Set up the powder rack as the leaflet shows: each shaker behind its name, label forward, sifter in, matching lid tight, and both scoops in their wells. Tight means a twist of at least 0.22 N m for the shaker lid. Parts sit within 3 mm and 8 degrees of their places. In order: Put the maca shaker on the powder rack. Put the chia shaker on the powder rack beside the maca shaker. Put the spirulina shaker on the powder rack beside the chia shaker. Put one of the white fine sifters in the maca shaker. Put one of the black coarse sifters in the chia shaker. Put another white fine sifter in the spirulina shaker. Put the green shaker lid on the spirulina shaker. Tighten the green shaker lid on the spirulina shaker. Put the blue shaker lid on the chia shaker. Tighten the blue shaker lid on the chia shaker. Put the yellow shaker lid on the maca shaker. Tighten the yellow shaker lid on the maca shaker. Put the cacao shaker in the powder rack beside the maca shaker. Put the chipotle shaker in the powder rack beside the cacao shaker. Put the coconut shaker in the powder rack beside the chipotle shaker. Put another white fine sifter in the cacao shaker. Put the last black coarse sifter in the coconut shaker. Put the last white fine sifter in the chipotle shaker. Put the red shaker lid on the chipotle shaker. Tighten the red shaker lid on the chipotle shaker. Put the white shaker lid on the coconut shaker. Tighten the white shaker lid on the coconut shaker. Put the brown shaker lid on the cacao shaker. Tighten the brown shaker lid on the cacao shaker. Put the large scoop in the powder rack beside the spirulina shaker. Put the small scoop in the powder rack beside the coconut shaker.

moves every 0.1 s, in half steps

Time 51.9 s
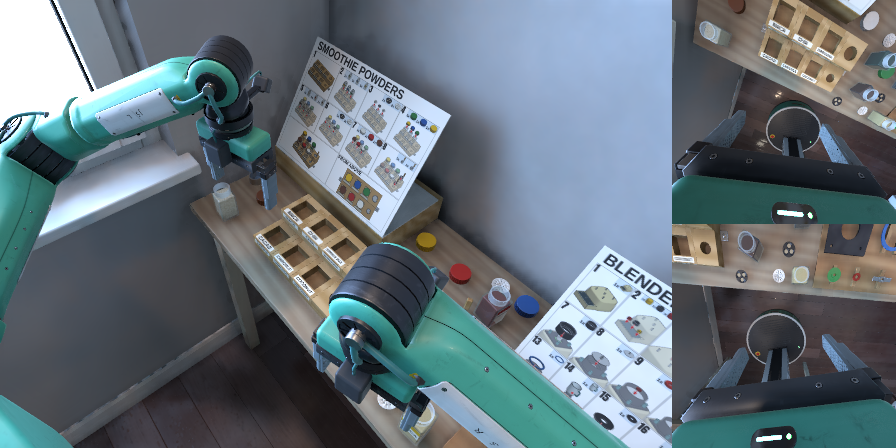C549 R511634297500600500581500442110e578620248 L463630380500600500581500442110e379615387

R499498498 L499498498
B504499506
B514495520
B526491537
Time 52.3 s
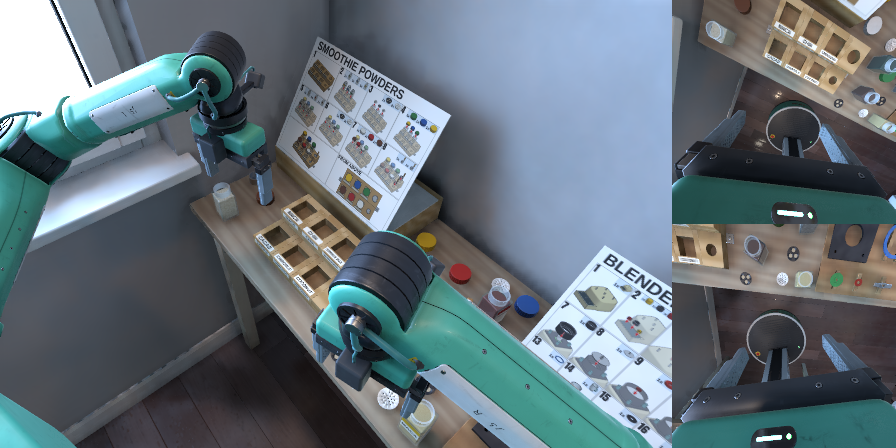C549 R511634302500600500584500445110e580620254 L460629384500600500584500445110e378615387

B535488551
B539487557
B538487555
B532489546
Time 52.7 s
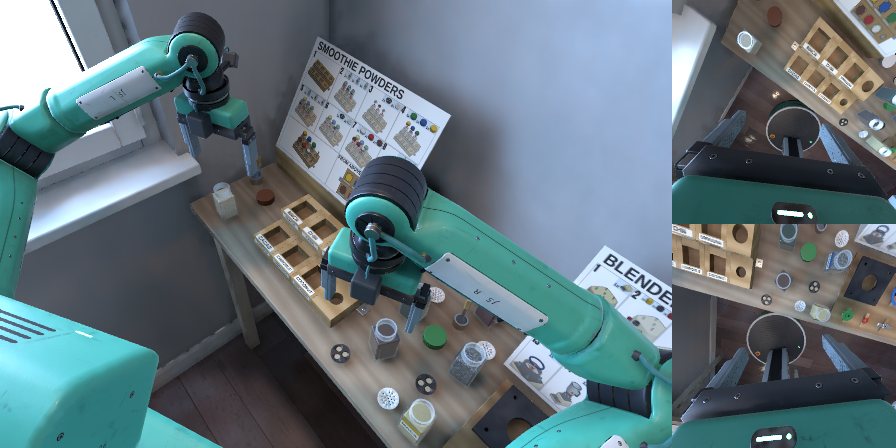C549 R514635326500600499591500458110e589620290 L451631399500600500591500458110e368615389

R495496491 B521493530
B508498512
hold
hold
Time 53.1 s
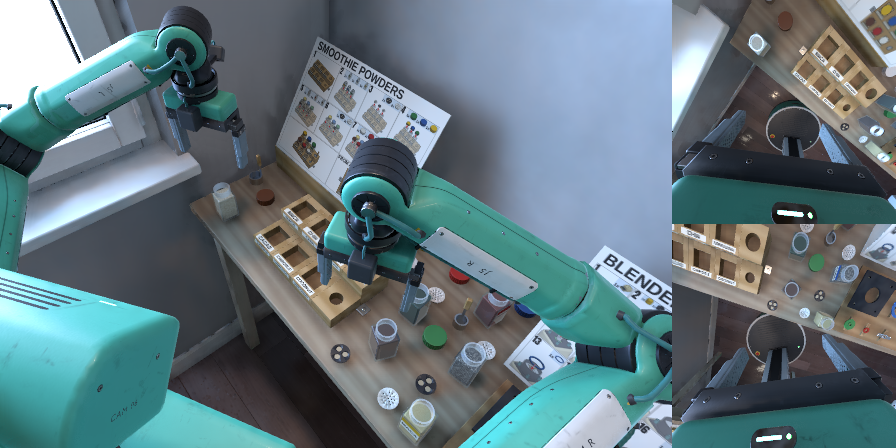C549 R512634332500600500593500463110e590620302 L446630402500600500593500463110e363615389

hold
hold
hold
hold
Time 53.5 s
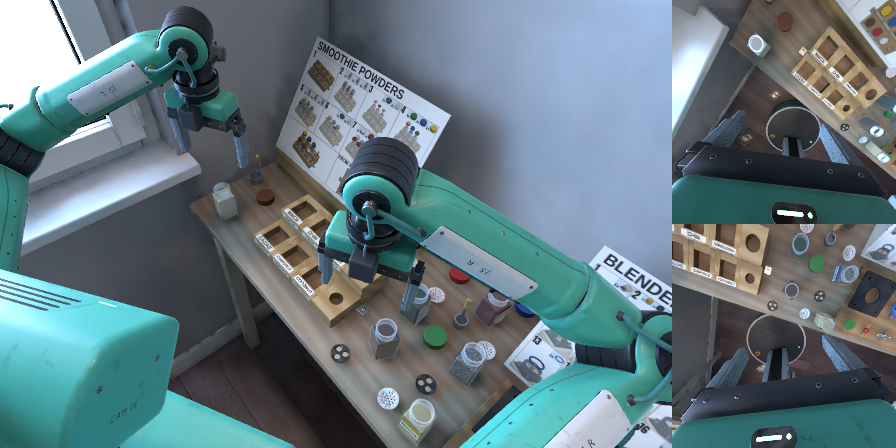C549 R513634333500600500593500463110e590620302 L447630403500600500593500463110e364615389

hold
hold
hold
L505498505502502499500
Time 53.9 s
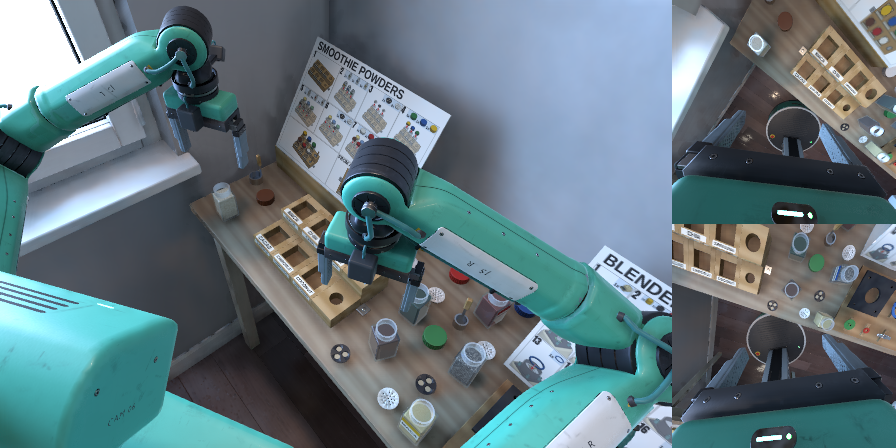C549 R513634333500600500593500463110e590620302 L447630403500600500593500463110e364615389

L511498509506504498500e504486499
L520500519509506495500e503474497
L531502529513508494500e508472498
L545504539518510491500e516466498
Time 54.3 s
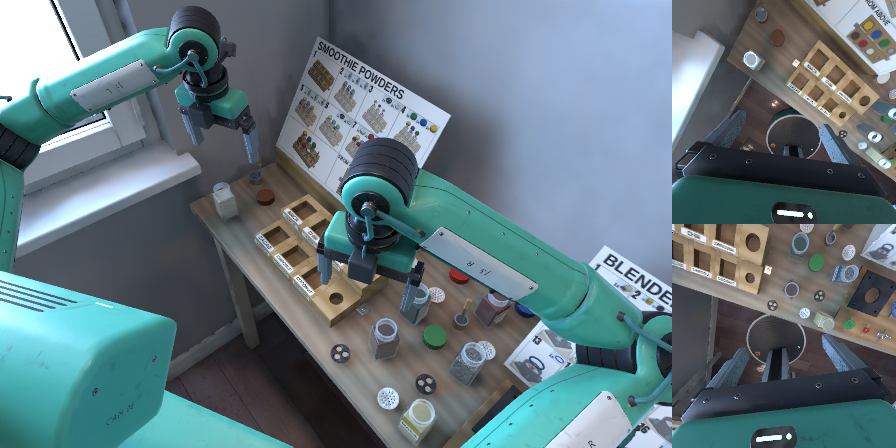C549 R513634333500600500593500463110e590620302 L452631408503600508591500458110e365610388

L556502551522514490500e520464496
L562502557525516487500
L565502560529518483500
L568504564529518483500
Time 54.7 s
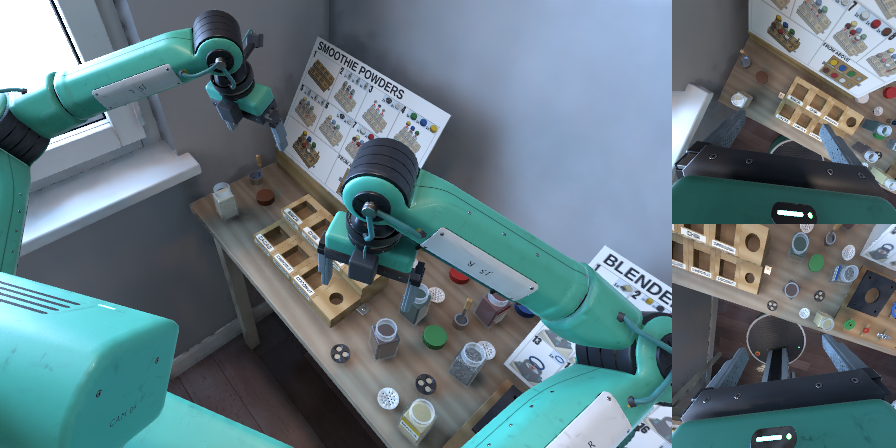C549 R513634333500600500593500463110e590620302 L466632421515596525585500447110e370606389

L568502564526518482500e529510508
L570500563527518480500
L568500557526518480500
L571500559526518480500
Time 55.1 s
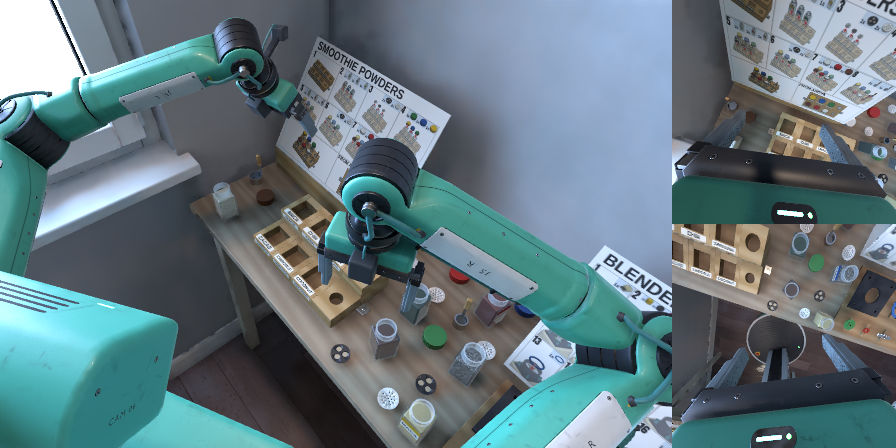C549 R513634333500600500593500463110e590620302 L482632435532586539577500436110e376609390

L572500563525518478500
L564500557523516479500
L556498549519514480500
L549498542515512481500
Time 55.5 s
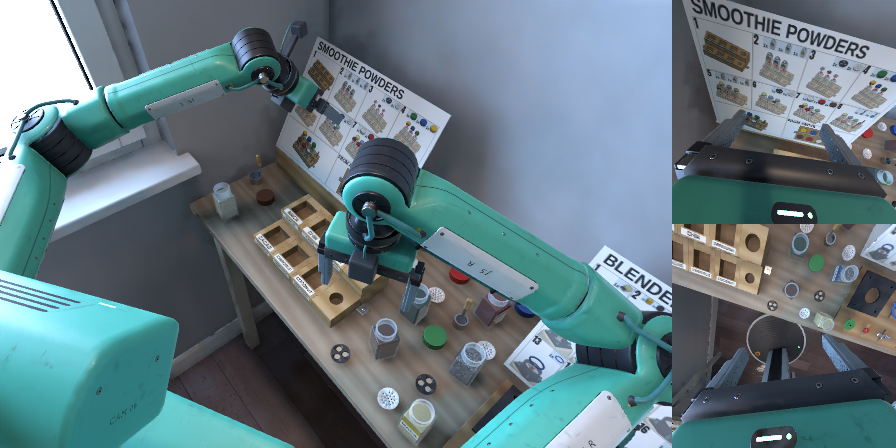C549 R513634333500600500593500463110e590620302 L495633448549574546569500428110e383614392

L543500535514510484500
L533500528511508488500
L524498520510508491500
L516498512506506492500
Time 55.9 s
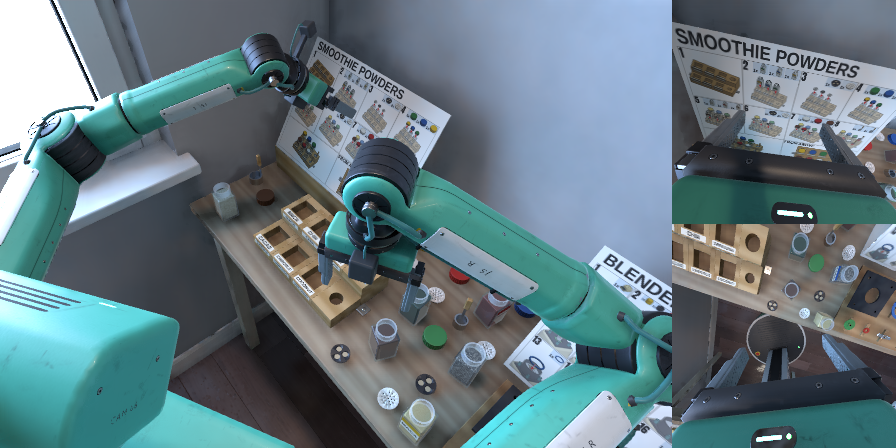C549 R513634333500600500593500463110e590620302 L503633454558566548564500423110e387618393

L510500507503502495500
hold
L499498498502500499500
hold
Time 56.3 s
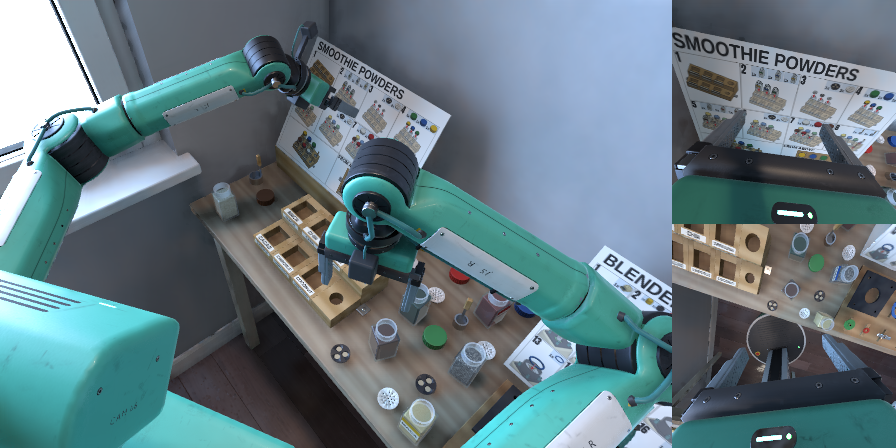C549 R513634333500600500593500463110e590620302 L504633455559565549564500423110e388619393

hold
hold
L499498498
L499496498
L499496496
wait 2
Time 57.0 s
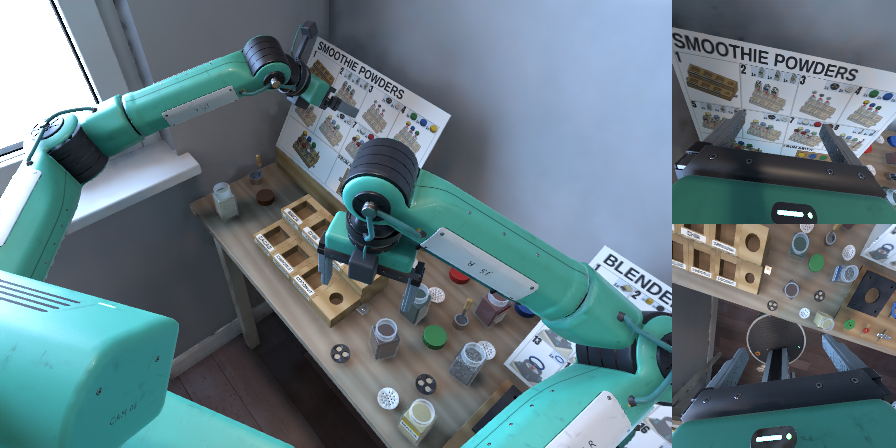C549 R513634333500600500593500463110e590620302 L504633455559565549564500423110e387619393

hold
Le499486498
Le496460495
Le495444491
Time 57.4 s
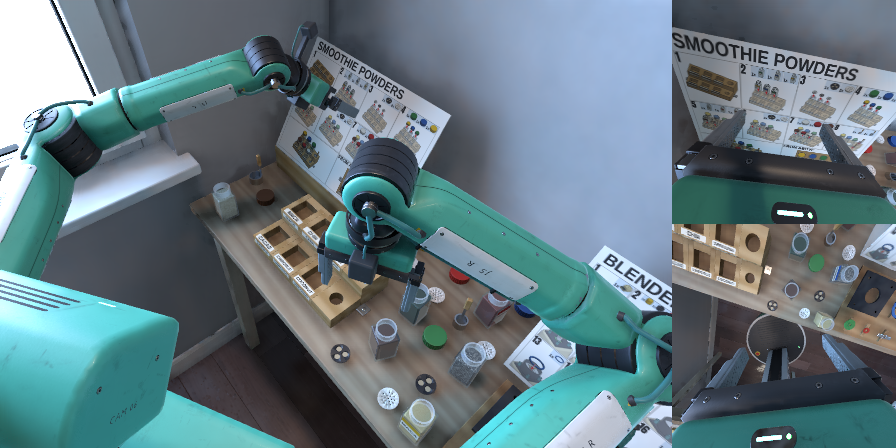C549 R513634333500600500593500463110e590620302 L504633455559565549564500423110e387615392

Le499440490
Le502438487
Le506440486
Le510444485
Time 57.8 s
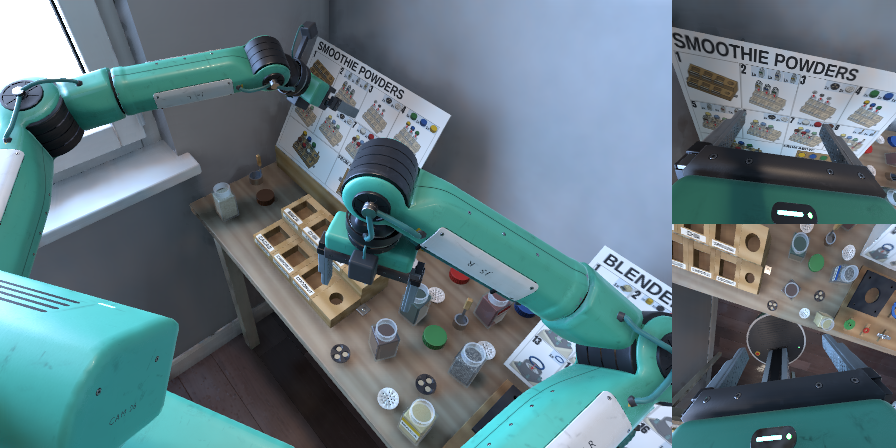C549 R513634333500600500593500463110e590620302 L504633455559564549564500423110e386601389

Le513442482
Le517444480
Le521448479
Le523452477
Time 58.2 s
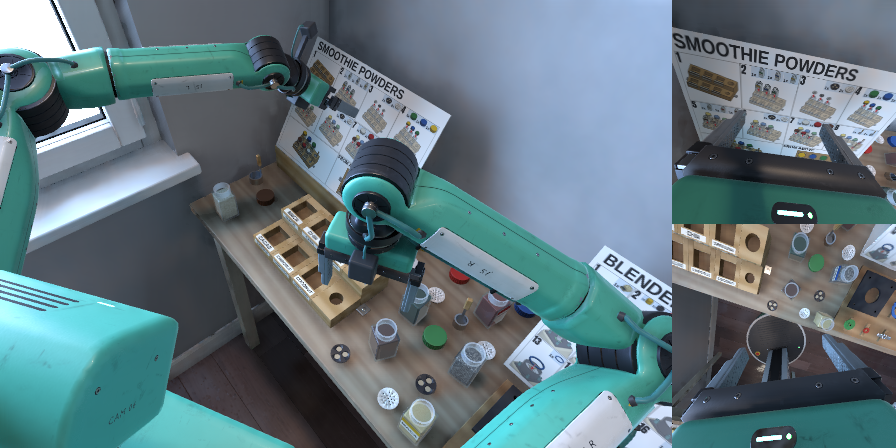C549 R513634333500600500593500463110e590620302 L504633455559564549564500423110e389587385

Le522466481
hold
hold
hold
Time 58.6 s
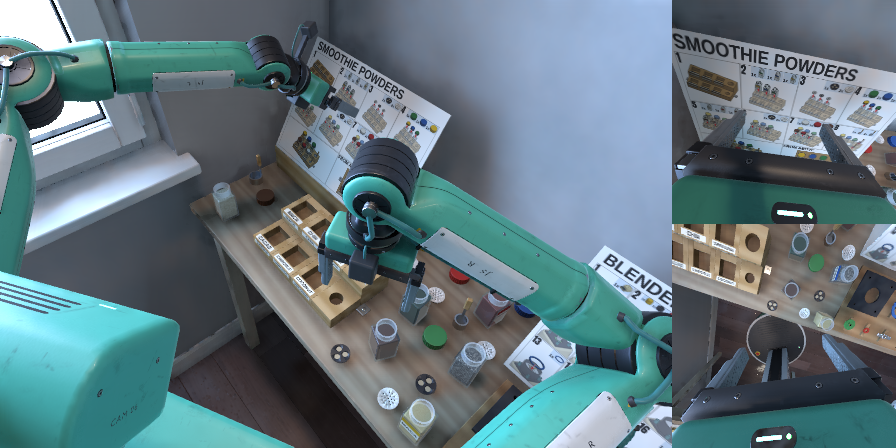C549 R513634333500600500593500463110e590620302 L504633455559564549564500423110e391582382

R498496499 L498496499
R499488498e500490500 L499486496e503492503
R499472498e500474500 L499470496e505474503
R499456496e500462500 L497456497e505464503
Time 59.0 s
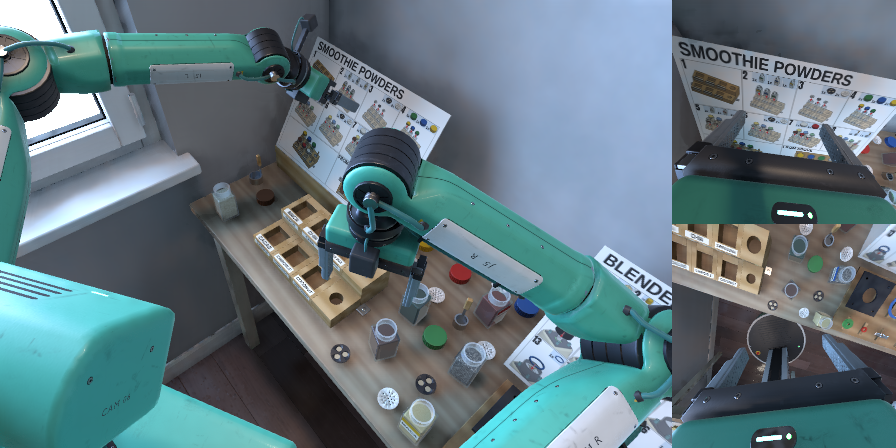C549 R513630333500600500593500463110e590617302 L504628455559564549564500423110e391579382

R497448497e499458502 L497448497e503464503
R498448499e499456502 L498448499e503464503
R498458499e500462500 L499458498e505466503
R499472498e501472498 L499472498e505470505
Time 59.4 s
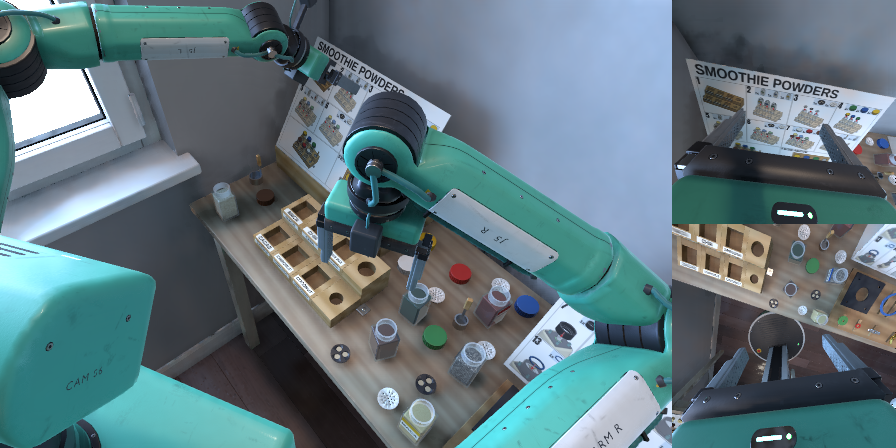C549 R513621333500600500593500463110e590607302 L503619455559564549564500423110e391569382

hold
hold
hold
hold
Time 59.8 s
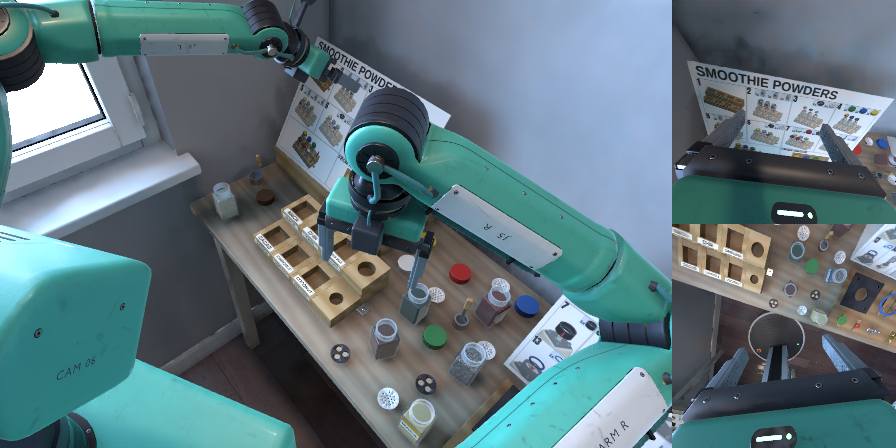C549 R513620333500600500593500463110e590605302 L504618455559565549564500423110e391567382

hold
R499500496e503496495 L493498491
R501506496500502500500e509492487 L488500487e487510504
R506512492500504500500e513494480 L477502479498502501500
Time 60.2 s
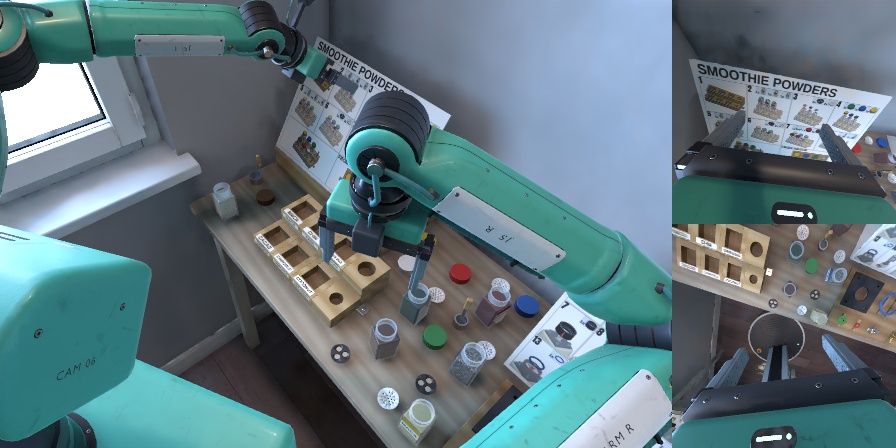C549 R513620333500600500593500463110e591604301 L502618454559564549564500423110e389567382

R507518490500504500495e516498475 L469508471
R511526487500506500500e519494465 L458510464499502502500e454510501
R514532484500506500495e521492459 L450514456497502505500
R518538482500508500500e525486449 L440514451497504503500
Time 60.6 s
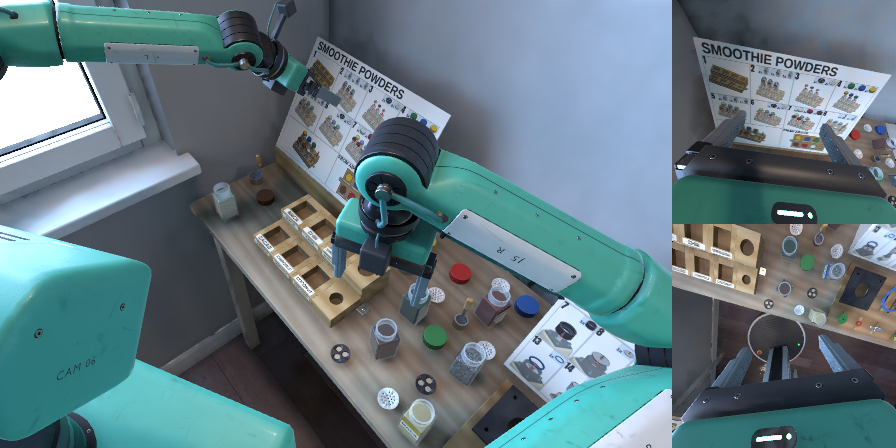C549 R516627330500600499591500458100e595602293 L492621445558567546562500422110e379567381

R519544480502510499496e525486443 L436518443497504503500e432502488
R523550477502512499500 L434520444497504505500
R524554476500512500495e522526454 L433522446495504505500
R526556476500512500500 L435522446495504505500e432516486
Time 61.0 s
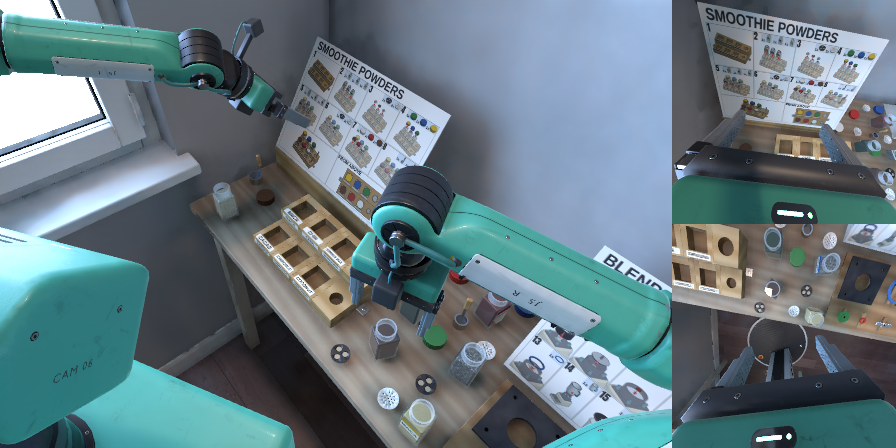C549 R522639325500600500587500450091e600603282 L478626433558569543560500420110e363567377

R526554474500512500495 L432522443e426530488
R524552474500512500500 L432522443497502505500
R526554474500512500495 L432522443495504505500
R528556473500510500500 L432522443495504505500
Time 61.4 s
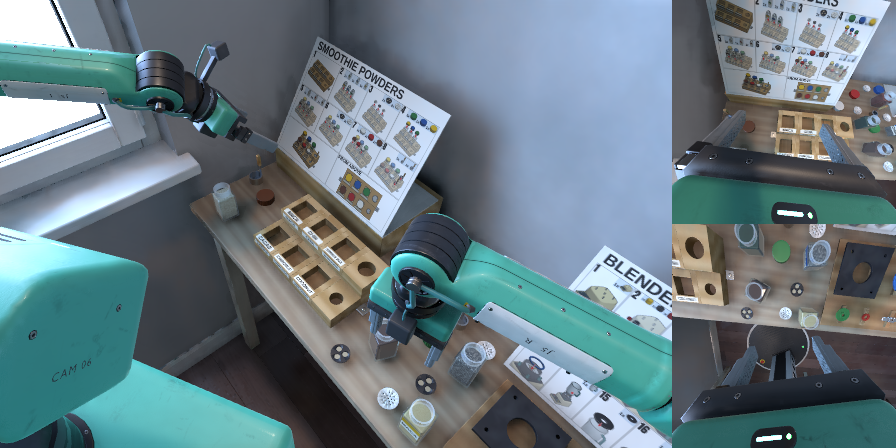C549 R528652320500600500582500443081e604610270 L463631421556572540558500419110e346572373

R528556475500510500495 L432522443495504505500
R526556476500512500500 L433522442495504505500e432542474
R524554474499512498497 L432522445497504505500
R521550477499510498500 L433524446497504505500
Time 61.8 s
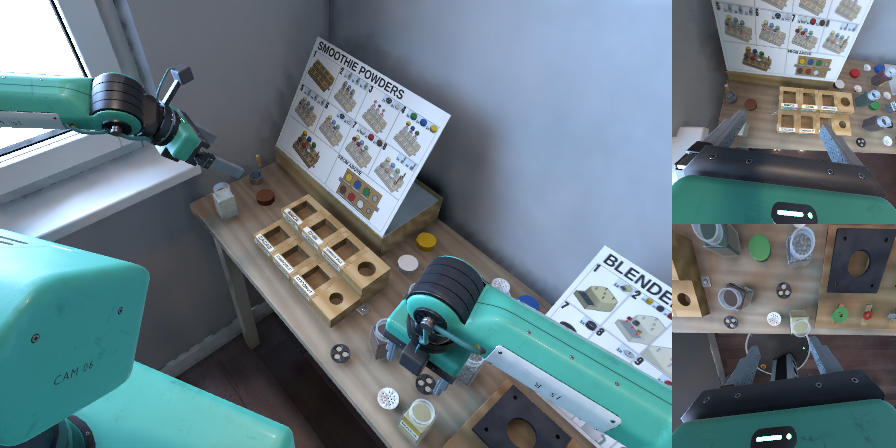C549 R534665315500600499577499436073e606616259 L448636409555575537556500417110e330580366

R519544480502510499497 L435520448495502505500
R518538482502508499500 L441520453495502505500
R516534485500506500500e501504468 L446520457
R513528488500506500500 L454516463497502503500e458540468
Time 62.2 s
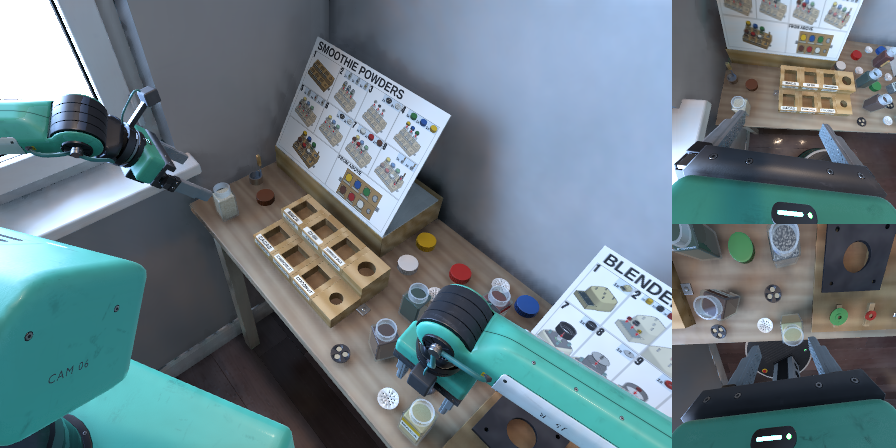C549 R538673311500600500573500432070e607619250 L435640399553577535555500416110e318588357

R513522488500506500496 L462510467499504502500
R510518491500504500500 L469510471499502502500
R508512491500504500500 L475504478499500502500
R506508492 L481504485499502502500
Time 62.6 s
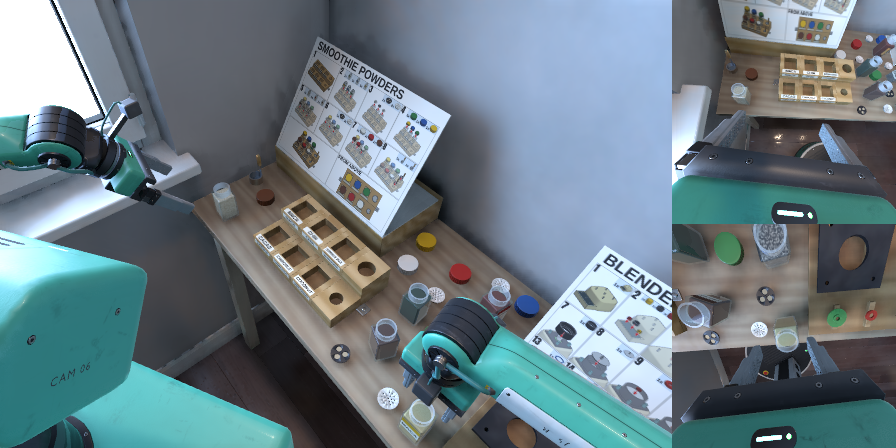C549 R540677310500600500571500429066e607620245 L429642394553578533554500416110e311596351

R503504495 L489502491
hold
L499498496
hold
L499498498
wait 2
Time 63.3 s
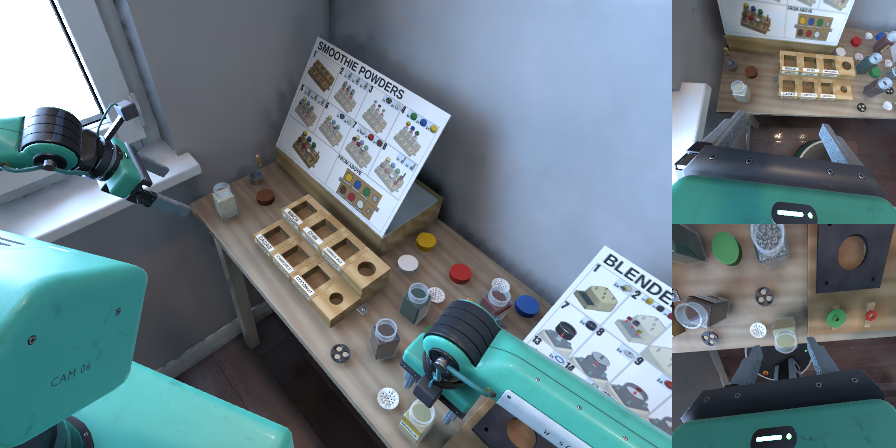C549 R540677309500600500571500429066e606620244 L428643393553579533553500415110e309597350

hold
R499498498
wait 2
R499502496500502500500
R499510496500502500497
R498520494502502499507e501500502
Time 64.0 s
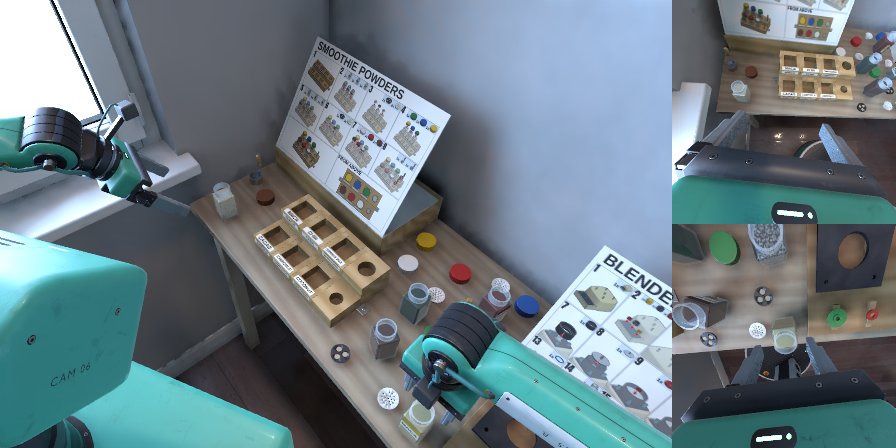C549 R540678309500600500570500429063e606621244 L428643393553579533553500415110e310597350

R496528495502504499500 Le502494501
R498536492500504500500e498512501
R498546492500504500500
R498548494
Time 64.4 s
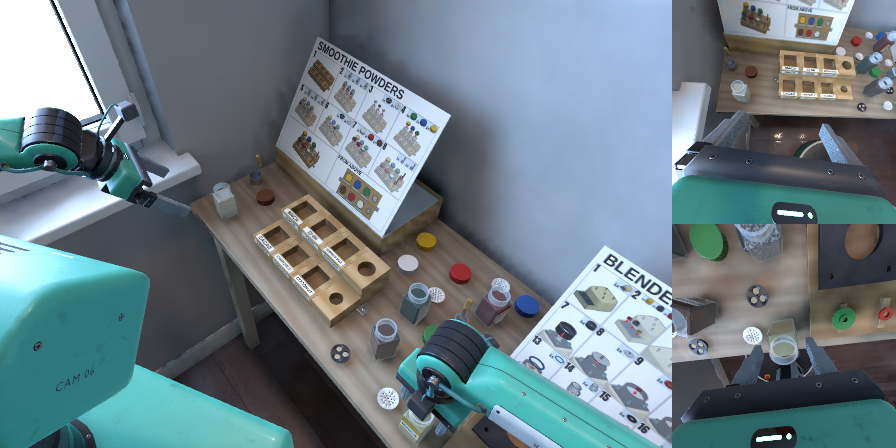C549 R539687308500600500568500426063e606623244 L428643393553579532553500415110e310597350

R499538498500500500503
R499532498500500500500
R498524499502500499494
R498516499
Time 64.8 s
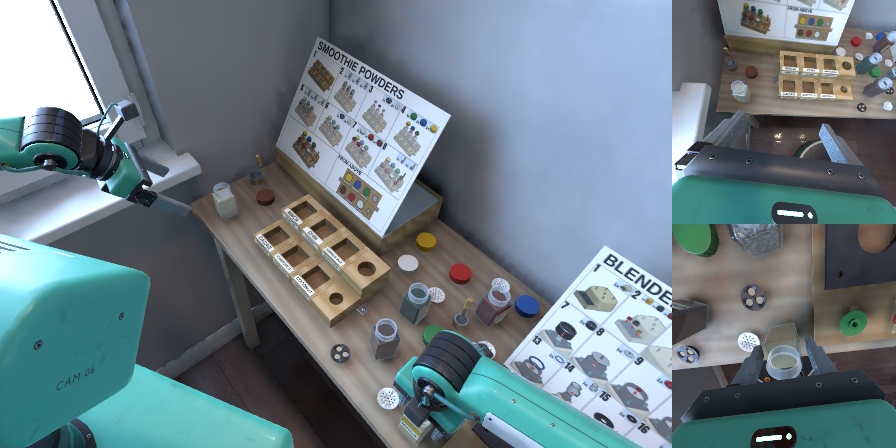C549 R539695308500600500568500426060e606625245 L428643393553579533553500415110e310597350

R499508498
R499502498
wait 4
R499498498500500500493
hold
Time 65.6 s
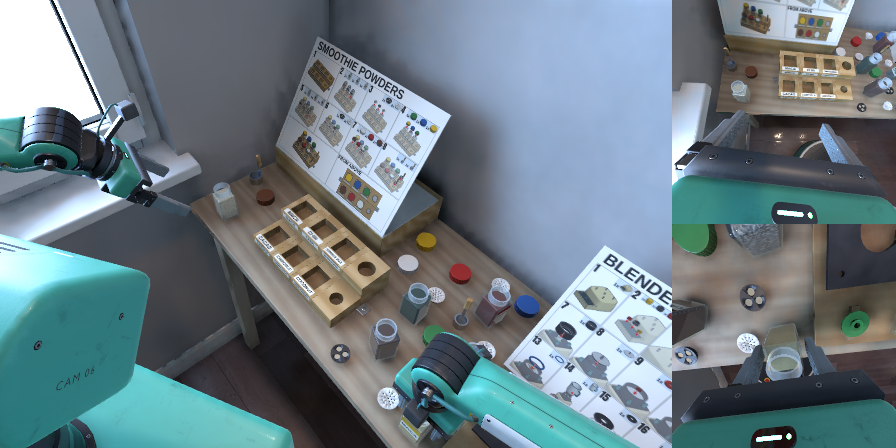C549 R539696308500600500568500426060e606626245 L428643393553579533553500415110e310597350

hold
R499500498500500500493
hold
R499498498500500500493
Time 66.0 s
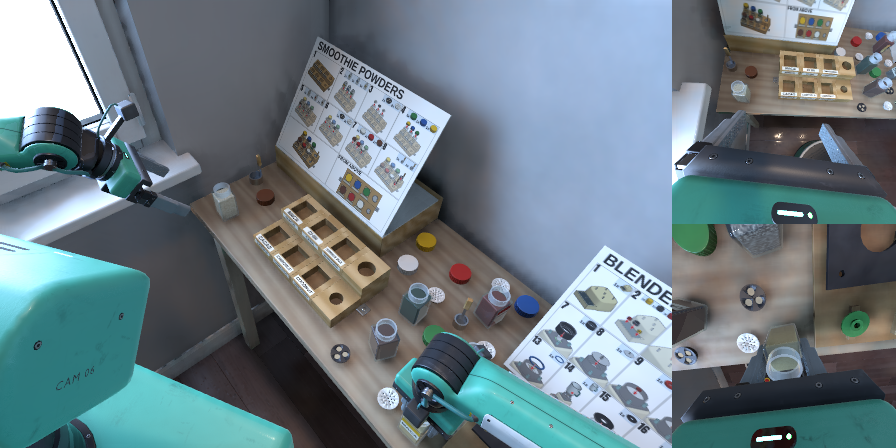C549 R539696308500600500568500426046e606626245 L428643393553579533553500415110e310597350

hold
hold
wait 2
R500492500
R500482500
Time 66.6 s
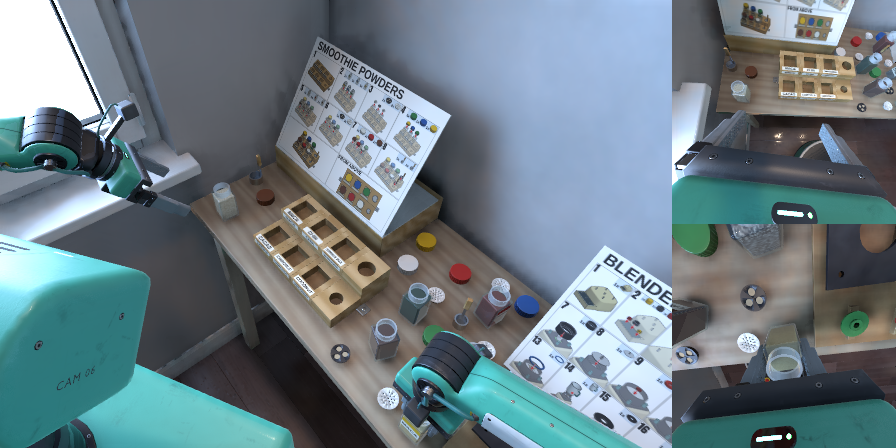C549 R539695308500600500568500426046e606626245 L428643393553579533553500415110e310597350

R500470500
R500458500
R501440504
R502428508
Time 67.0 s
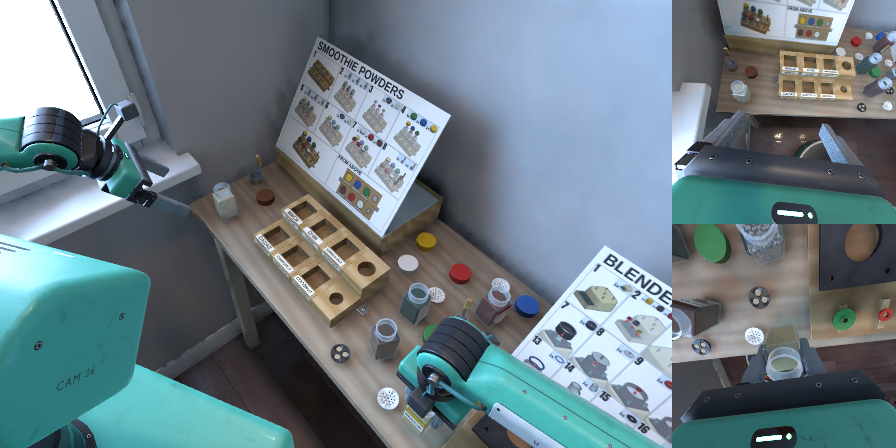C549 R540686309500600500568500426046e606623245 L428643393553579533553500415110e310597350

R498420515
R490420524
R483428542
R475442557e495480585
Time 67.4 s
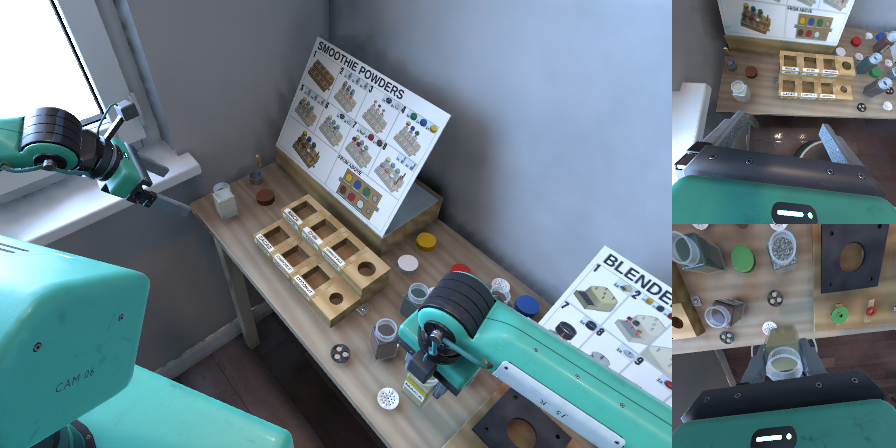C549 R538669315500600500568500426046e607618252 L428643393553579533553500415110e310597350

R466462570500502500500
R459478576
R458488579
R460492578500502500500e473496593
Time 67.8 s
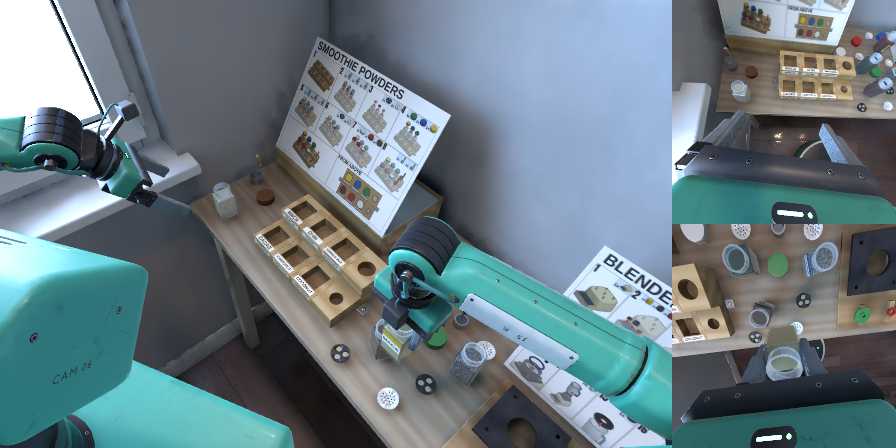C549 R529664334500600499567499426046e603617275 L428643393553579533553500415110e310597350

R461498580 Le502504501
R462502579e466500585
R462500579502502501500
R462492577
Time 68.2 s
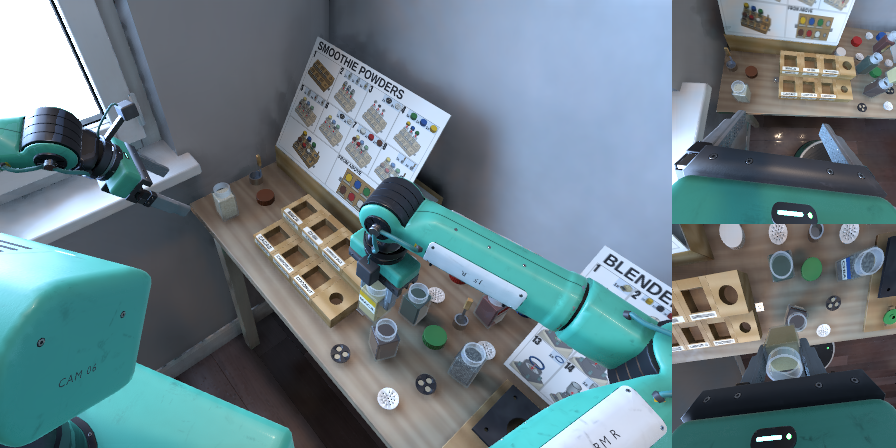C549 R521664350500600499566499425046e595616294 L428643393553579533553500415110e309598350

R461496576
R459496576
R460496578502502499500
R462496579
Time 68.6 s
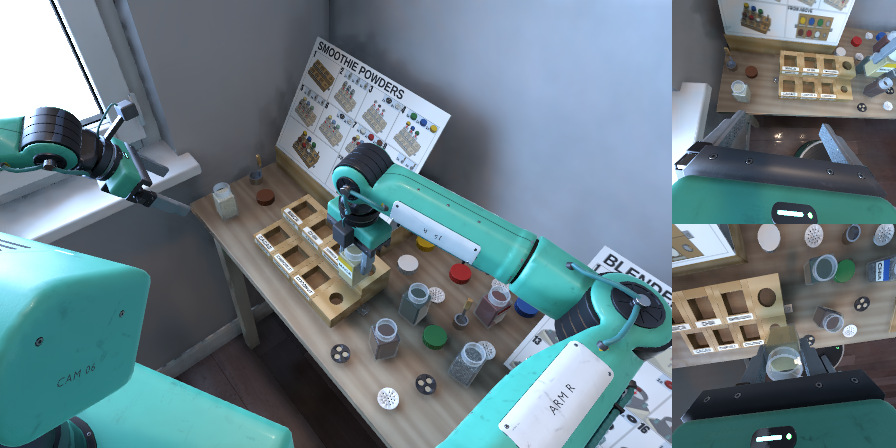C549 R512663368500600499565500424046e584616310 L428643393553579533553500415110e309598350

R464496577
R462498577
R460500578502502499500
R460502578
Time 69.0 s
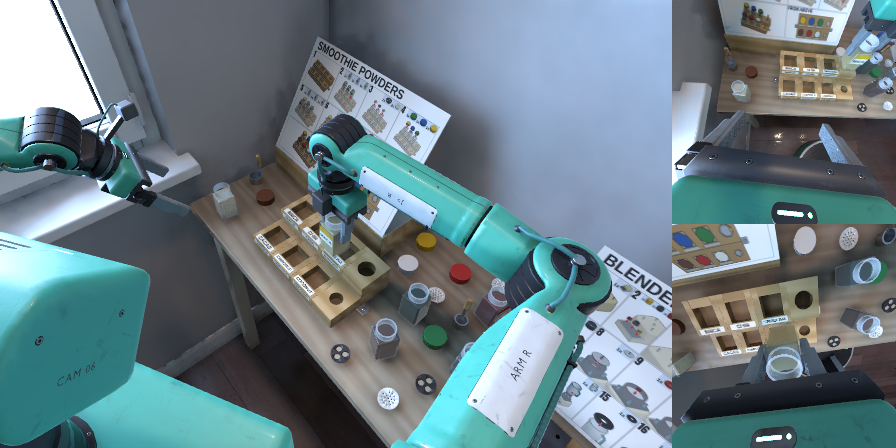C549 R502663388500600499564499423046e572616323 L428643393553579533553500415110e309598350

R464506579
R468508578
R467510574
R464512571502502501500
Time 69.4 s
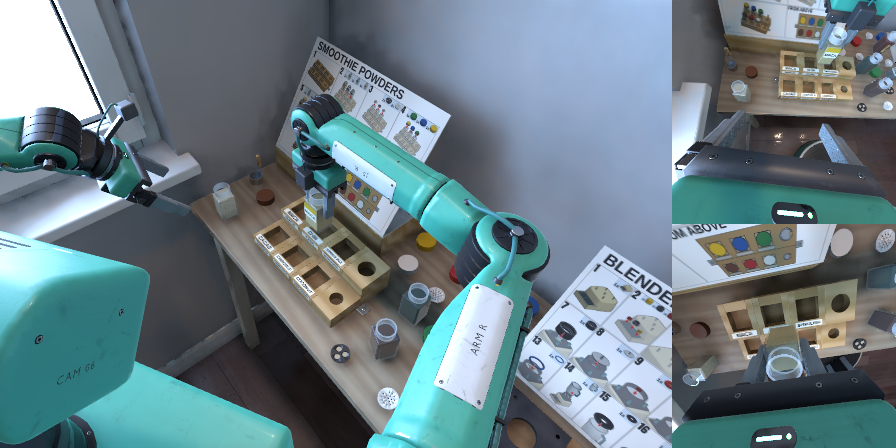C549 R494665405500600499564499423046e557616334 L428643393553579533553500415110e309598350

R467516566
R472518562
R478516552
R482514545
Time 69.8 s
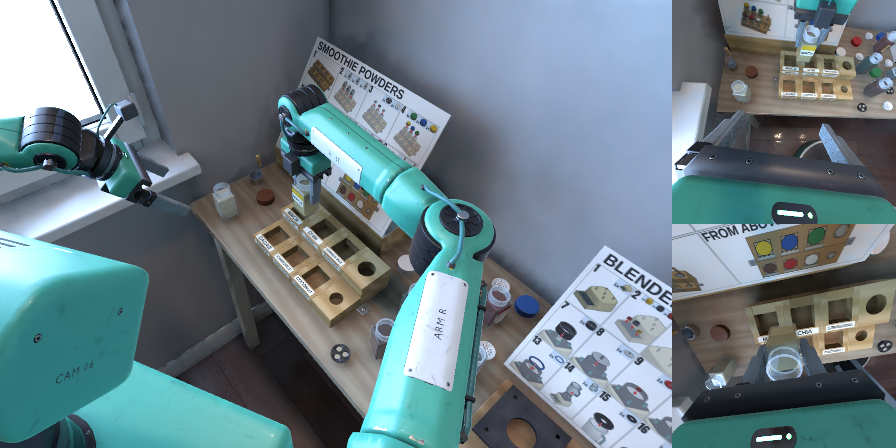C549 R487669418500600500563500423046e542617341 L428643393553579533553500415110e309598350

R487512533
R488512524500500500500
R492508517
R496504509
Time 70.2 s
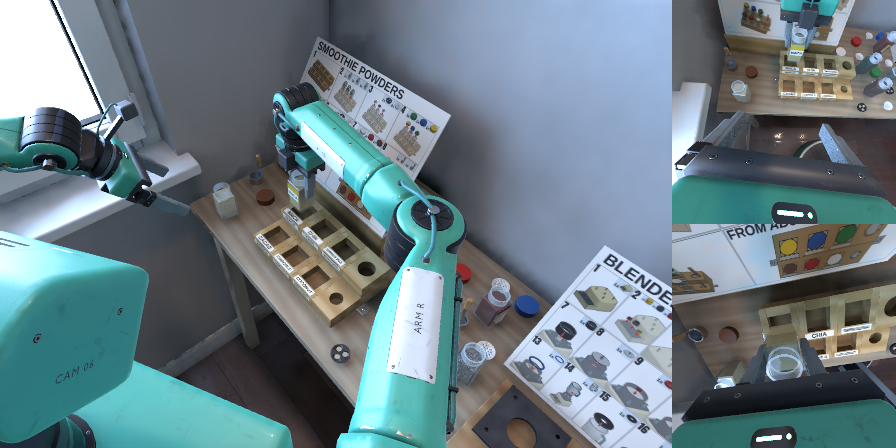C549 R484671424500600500563500423046e533618344 L428643393553579533553500415110e310598350

R501500504
hold
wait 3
R501496496
R503496495
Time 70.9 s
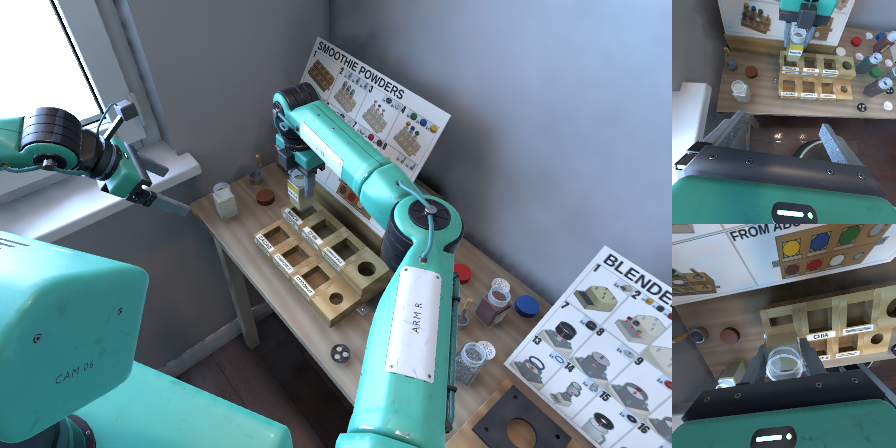C549 R484671425500600500563500423046e532618344 L428643393553579533553500415110e310598350

hold
hold
hold
R499500498
R500506500
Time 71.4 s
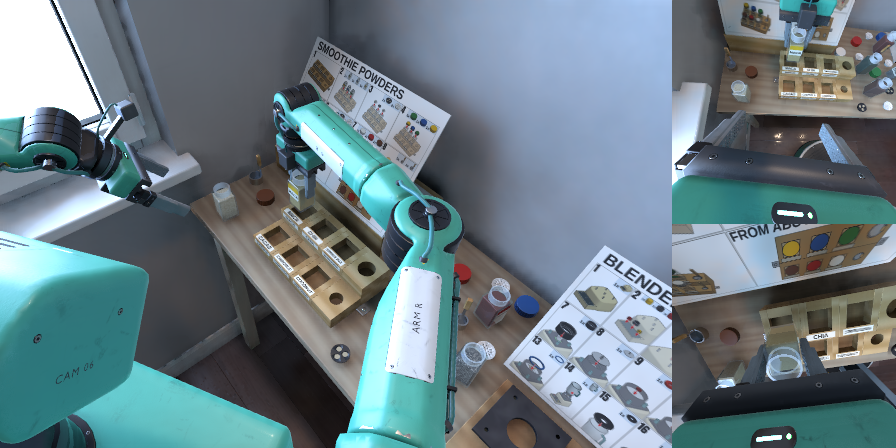C549 R484672425500600500563500423046e532618344 L428643393553579533553500415110e309598350

R502514499
R504520501
R505520503
R502518501502500499500
